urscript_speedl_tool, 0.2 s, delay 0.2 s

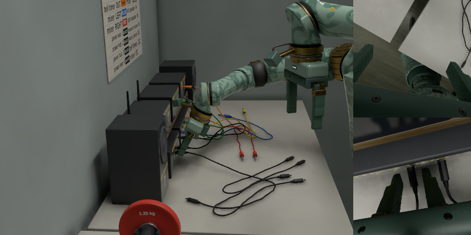R -5 572 1483, -45 89 6, 14 0 99, 30. L 261 320 1010, 0 100 0, -21 0 98, 110. Base. Camera 622, -1 30 95, 100 4 0

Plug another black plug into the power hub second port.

speedl(in_tool([-0.022, -0.008, -0.099, 0.00, 0.00, 0.00]), a=5) # right
rq_move(186) # right
speedl(in_tool([0.000, 0.000, 0.000, 0.00, 0.00, 0.00]), a=5) # left
rq_move(0) # left
set_base([0.000, 0.000, 0.00])
